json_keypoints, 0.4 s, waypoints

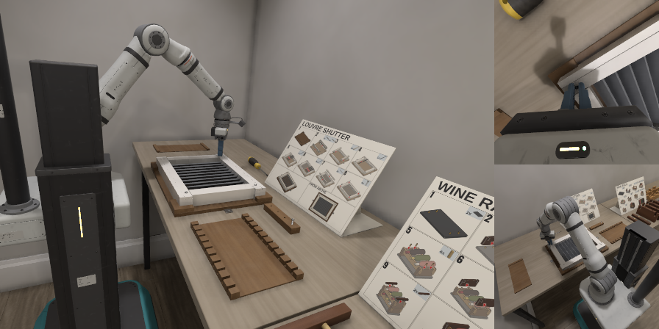R 166 -538 68, 0 0 -100, -88 47 0, 7. Base. Camera -984 -59 445, 83 -45 -32, -45 -89 9
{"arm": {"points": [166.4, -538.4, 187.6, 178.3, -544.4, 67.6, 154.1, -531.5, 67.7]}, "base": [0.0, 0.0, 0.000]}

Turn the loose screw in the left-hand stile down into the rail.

{"arm": {"points": [166.3, -538.6, 188.3, 173.2, -545.0, 68.2, 159.1, -530.8, 68.3]}, "base": [0.1, 0.0, 0.000]}
